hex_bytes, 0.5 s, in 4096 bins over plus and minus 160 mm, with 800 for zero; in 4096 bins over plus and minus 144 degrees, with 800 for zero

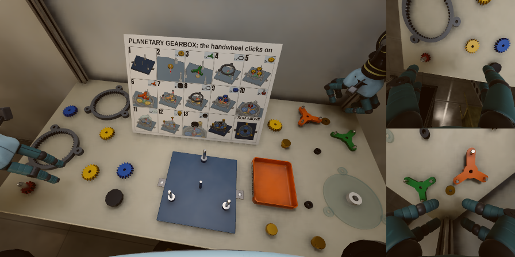R 476 462 402, 0 100 0, -59 0 81, 33, tips 19 -25 109, 19 25 109, -19 24 109, -19 -25 109. L -376 406 158, 0 100 0, 100 0 2, 112, tips 19 66 131, 19 -66 131, -19 -66 131, -19 66 131. Base. Head -1 56. Camera 540, 0 83 56, 100 0 0

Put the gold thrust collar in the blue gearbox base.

8077FC84D800800800B34800800800800800800800800800800800800800800800800800800000800800800800800800800800800800800800800800800800800
